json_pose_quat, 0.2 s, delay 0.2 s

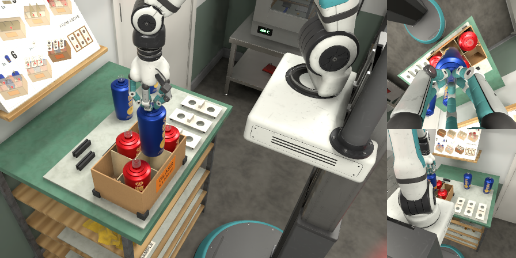R 437 188 357, 0 -1 -100, 100 0 0, 18, tips 0 -16 145, 15 -5 146, 9 13 146, -10 15 146, -17 -6 147. Base. Camera 42 810 967, 28 -67 -69, -89 -44 6
{"arm": {"position": [0.437, 0.188, 0.357], "rotation": [0.001, 0.708, 0.706, -0.003], "gripper": 0.018, "thumb": [0.000, -0.016, 0.145], "index": [0.015, -0.005, 0.146], "middle": [0.009, 0.013, 0.146], "ring": [-0.010, 0.015, 0.146], "little": [-0.017, -0.006, 0.147]}, "base": [0.000, 0.000, 0.000]}

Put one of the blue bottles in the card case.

{"arm": {"position": [0.434, 0.190, 0.345], "rotation": [-0.001, 0.708, 0.706, -0.001], "gripper": 0.022, "thumb": [0.000, 0.010, 0.126], "index": [-0.024, 0.008, 0.111], "middle": [-0.014, -0.019, 0.112], "ring": [0.013, -0.019, 0.112], "little": [0.021, 0.011, 0.112]}}
